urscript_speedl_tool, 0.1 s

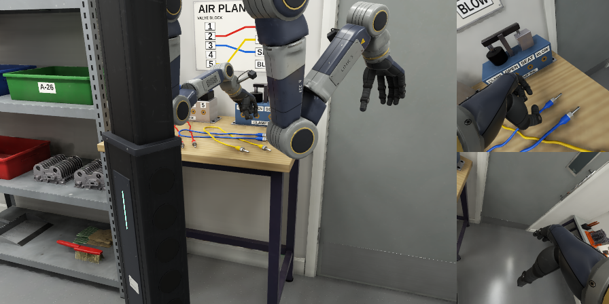R 379 205 933, 0 100 0, 75 0 67, 96, tips 15 -12 123, 21 106 124, 4 106 125, -13 107 122, -28 104 102. L 94 366 1399, 27 95 -14, -44 0 -90, 14, tips 17 -26 107, 17 -67 108, 6 -44 75, -10 -40 67, -21 -39 59. Base. Camera 1276, 0 34 94, 100 1 0

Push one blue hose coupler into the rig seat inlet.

speedl(in_tool([0.000, 0.000, 0.000, 0.00, 0.00, 0.00]), a=5) # right
rq_move(0) # right
set_thumb([0.000, 0.000, 0.000]) # right
set_index([0.000, 0.000, 0.000]) # right
set_middle([0.000, 0.000, 0.000]) # right
set_ring([0.000, 0.000, 0.000]) # right
set_little([0.000, 0.000, 0.000]) # right
speedl(in_tool([0.006, 0.002, 0.092, -0.04, 0.00, 0.08]), a=5) # left
rq_move(220) # left
set_thumb([0.000, 0.000, 0.000]) # left
set_index([0.000, 0.000, 0.000]) # left
set_middle([0.000, 0.000, 0.000]) # left
set_ring([0.000, 0.000, 0.000]) # left
set_little([0.000, 0.000, 0.000]) # left
set_base([0.000, 0.000, 0.00])
